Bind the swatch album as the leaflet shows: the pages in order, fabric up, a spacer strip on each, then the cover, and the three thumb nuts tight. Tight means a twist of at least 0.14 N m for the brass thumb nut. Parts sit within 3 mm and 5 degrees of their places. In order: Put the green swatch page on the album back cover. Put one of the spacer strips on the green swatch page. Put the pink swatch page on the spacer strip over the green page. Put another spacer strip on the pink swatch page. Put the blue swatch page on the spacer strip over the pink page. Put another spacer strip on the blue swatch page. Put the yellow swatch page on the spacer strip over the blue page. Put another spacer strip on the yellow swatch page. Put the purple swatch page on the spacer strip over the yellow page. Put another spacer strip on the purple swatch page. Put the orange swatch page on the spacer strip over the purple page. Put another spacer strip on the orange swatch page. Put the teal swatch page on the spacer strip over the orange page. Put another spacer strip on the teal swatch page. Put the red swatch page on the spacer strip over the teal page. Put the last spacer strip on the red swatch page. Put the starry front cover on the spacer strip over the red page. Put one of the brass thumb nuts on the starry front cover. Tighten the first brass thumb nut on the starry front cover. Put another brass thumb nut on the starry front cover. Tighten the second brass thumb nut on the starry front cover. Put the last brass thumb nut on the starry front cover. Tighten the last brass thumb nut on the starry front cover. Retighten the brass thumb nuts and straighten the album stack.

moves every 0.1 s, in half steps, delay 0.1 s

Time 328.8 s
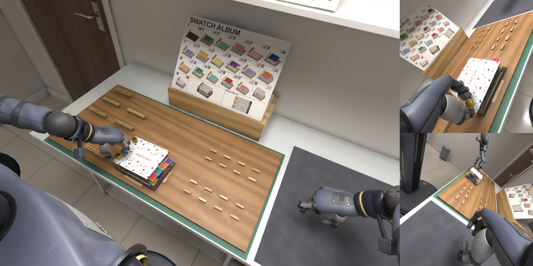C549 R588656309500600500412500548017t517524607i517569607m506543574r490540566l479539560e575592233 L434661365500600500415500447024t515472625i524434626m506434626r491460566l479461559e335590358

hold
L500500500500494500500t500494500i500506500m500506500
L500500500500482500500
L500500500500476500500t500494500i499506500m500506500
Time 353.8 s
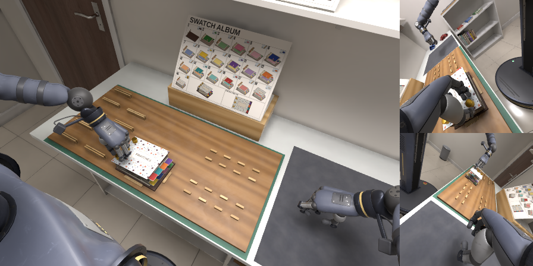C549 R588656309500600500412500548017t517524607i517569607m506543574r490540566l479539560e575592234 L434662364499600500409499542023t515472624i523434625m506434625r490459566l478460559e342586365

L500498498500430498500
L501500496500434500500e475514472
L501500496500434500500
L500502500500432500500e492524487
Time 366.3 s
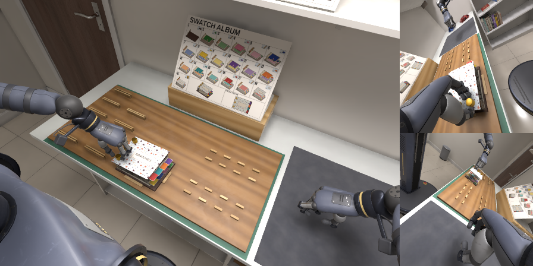C549 R588656309500600500412500548017t517524607i517569607m506543574r490540566l479539560e575592233 L434662365499600500400499502023t515472624i524434625m506434625r490460566l478461559e336587358

L500502500500442498500
L500502500500456498500
L500500502500472500500
L500500502500488500500
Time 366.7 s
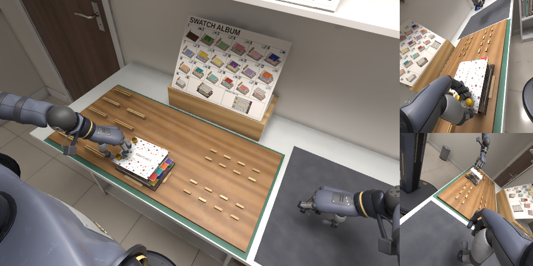C549 R588656309500600500412500548017t517524607i517569607m506543574r490540566l479539560e575592233 L434663364500600500405500470023t515472624i524434625m506434625r490460566l478461559e334589357

hold
L500500500
hold
L500500500500500498500t500495500i500505500m500505500
L500500500503500492500
L498500498503500490500t500495500i500505500m500505500
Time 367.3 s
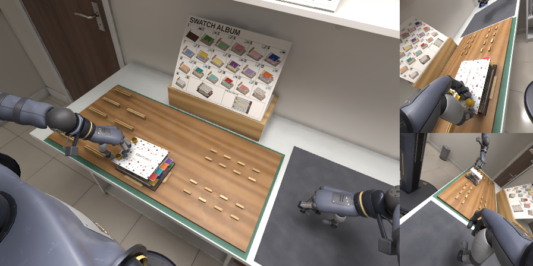C549 R588656309500600500412500548017t517524607i517569607m506543574r490540566l479539560e575592233 L434662365501600500405501468021t515471624i524435625m506435625r490460566l478461559e334589357

Lt500501500i500505500m500505500
L500500500500512500500i500501500m500505500
L502502500500532502500m500506500
L502502502500546500500t501487497i498507498m500505498r500500499l501500499
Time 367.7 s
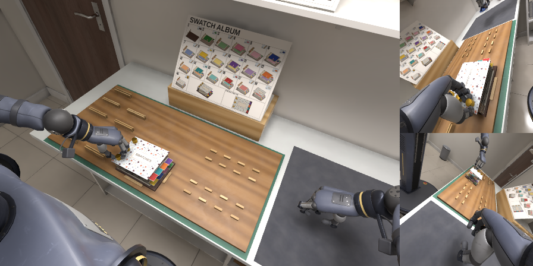C549 R588656309500600500412500548017t517524607i517569607m506543574r490540566l479539560e575592233 L434662365505600502404505471015t515470625i524439626m506441626r490460566l478461559e333589355

L500500502500550500500t502478493i498511496m500507495r500500497l501500497
L500500502500550500500
L502500502500552498500t501478492i498512495m500507495r500500497l501500497
L502498500500552498500t500480493m500507497r500500497l501499497
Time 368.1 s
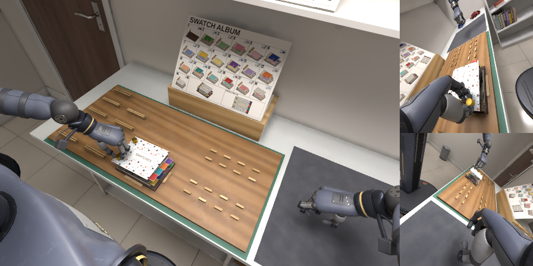C549 R588656309500600500412500548017t517524607i517569607m506543574r490540566l479539560e575592233 L434663365504600500400504506010t516467624i524440626m506444624r490460563l479461557e335588357

L502498498500552500500i497513495
L502498498500552500500r500500497l500500498
L502498498500552500500m499506497l500500498
L502498498500552500500r500499497l500500498
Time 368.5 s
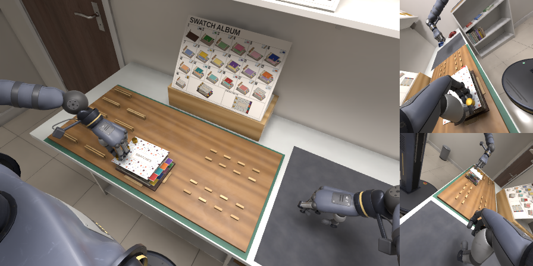C549 R588656309500600500412500548017t517524607i517569607m506543574r490540566l479539560e575592233 L434663365504600498410505543010t517467624i524440625m506444624r490460560l479460554e340588362

L500500498500552500500t499476491i497515495m500507497l500499498
L500500498500540500500t500473489i497516494m500508496
L500498498500520500500t500471487i497518493m500509495r499499499l500499499
Ll500499499
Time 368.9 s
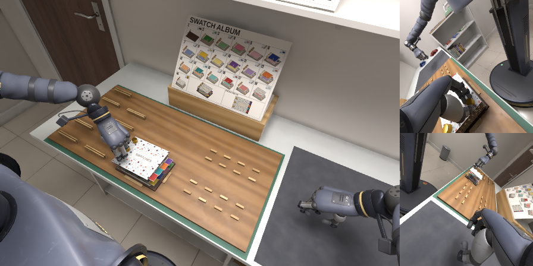C549 R588656309500600500412500548017t517524607i517569607m506543574r490540566l479539560e575592233 L435663365504600497430505572010t517467624i524439626m506445624r490459557l479460552e346590368

Lm500508496r500499499
Lt501472488r500499499
L501500496500510500500
L501500496500532500500
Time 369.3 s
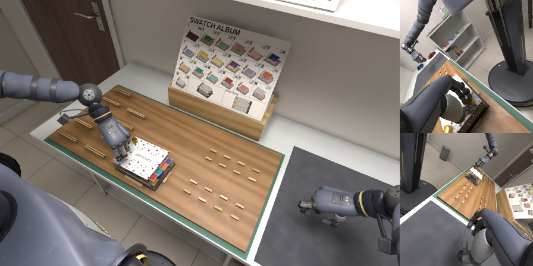C549 R588656309500600500412500548017t517524607i517569607m506543574r490540566l479539560e575592233 L435663365504600497432505573008t514466624i524439626m506446623r490458556l478459551e347590368

L501500496500546500500
L501500496500550502500t504473488i496519492m500506497l500499500
L499500496500552502500
L499500496500552500500e545500524
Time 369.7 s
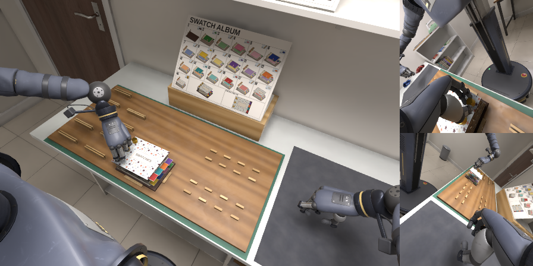C549 R588656309500600500412500548017t517524607i517569607m506543574r490540566l479539560e575592233 L435663365503600496456505590008t513466624i524439626m506447623r490457556l478459551e354592373

L499500496500552500500
L498500498500552502500i497520492m499504498
L496500497500540502500
L496500497502520500500
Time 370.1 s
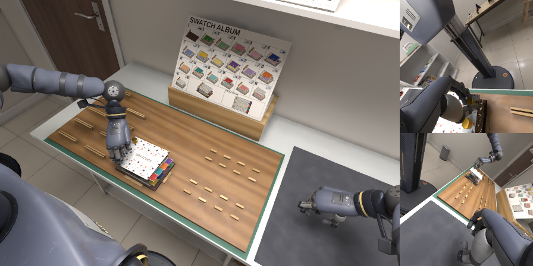C549 R588656309500600500412500548017t517524607i517569607m506543574r490540566l479539560e575592233 L435663365501600495493506600008t515466624i523439626m506448623r490457556l478458551e364592378

L496500497502506500500
Li497521491m501502499
hold
L496500497500512502500
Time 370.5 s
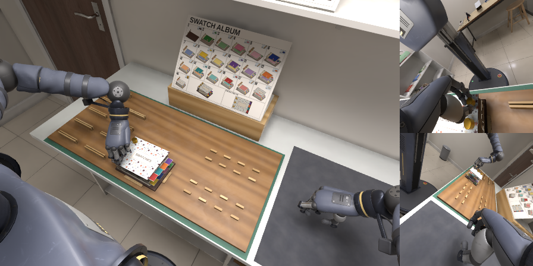C549 R588656309500600500412500548017t517524607i517569607m506543574r490540566l479539560e575592233 L435663365501600495502505600008t515466624i523438626m505448623r490457556l478458551e366592379

L496500497500532502500
L496500497500546500500e539496513
L496498497502552500500
L496498497502544500500
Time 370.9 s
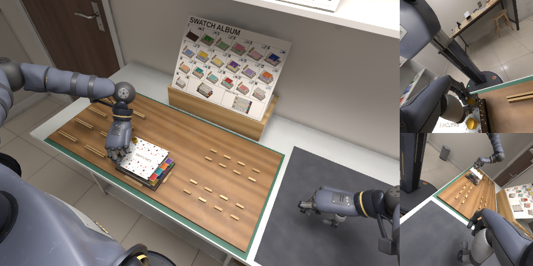C549 R588656309500600500412500548017t517524607i517569607m506543574r490540566l479539560e575593233 L435663364500600494521506598008t516466624i523438626m506448623r490457556l478458551e371592380

L494500499502530502500t506474489i497524490m500502500
L494500503502520502500i498518493m499509495
L495502509502518500500m499512494
L496504512502518500500t506487494i499513495m498515492
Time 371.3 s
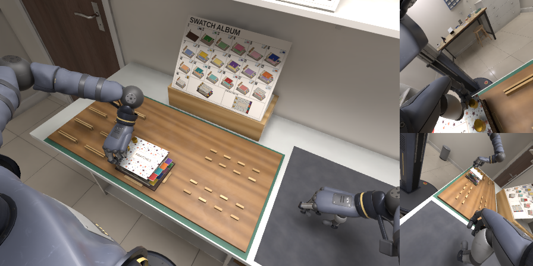C549 R588656309500600500412500548017t517524607i517569607m506543574r490540566l479539560e575593233 L435662362498600495545506589000t512450618i522446624m507443625r490457556l478458551e377592382

L497504510502516500500i498513495
L496502512502524500500e518492504
L496502512502538500500t506486493i496514494e529492506
L498504512504536501500e524492505
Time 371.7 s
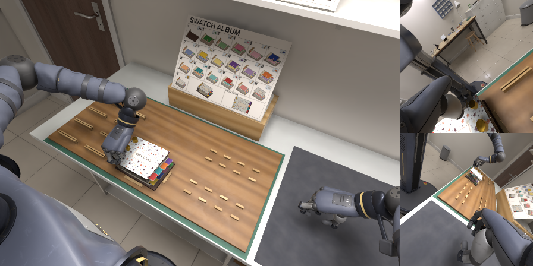C549 R588656309500600500412500548017t517524607i517569607m506543574r490540566l479539560e575593233 L435662362498600494558506581000t512449618i523446625m503445625r490457556l478458551e380592383

L498504512504518501500
hold
hold
L498504514502492500500t504492496i498512495m502510495l500501501
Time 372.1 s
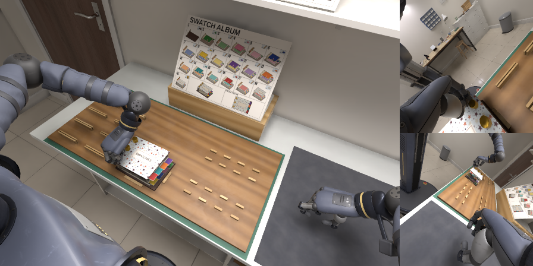C549 R588656309500600500412500548017t517524607i517569607m506543574r490540566l479539560e575593233 L435662362496600495571506570000t513447618i523446625m503447624r490457556l478458551e384591383

L498504514502484500500t503506502i500502498m503501498r500501502l501502502
Lt502522506i501490501m503489501r500502507l501501505
Lt501528507i501487501m502487501r500502509l501502505
L498500516t502533507i501488501m501488502
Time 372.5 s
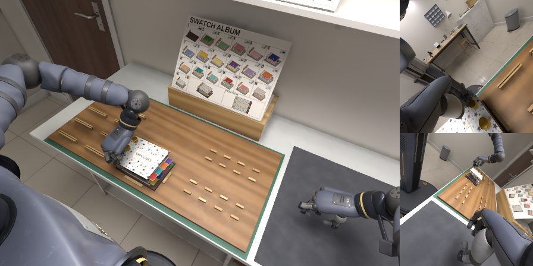C549 R588656309500600500412500548017t517524607i517569607m506543574r490540566l479539560e575593233 L435662362496600495566506575000t514448617i523444625m505444624r490459559l478460553e382592383

L500496514504498499500t503536507m501493501r500500504l500500502
L500492514t506538506l500500502
L498488512t508528503i500499500
L499484504500498500500t501500501l500500502
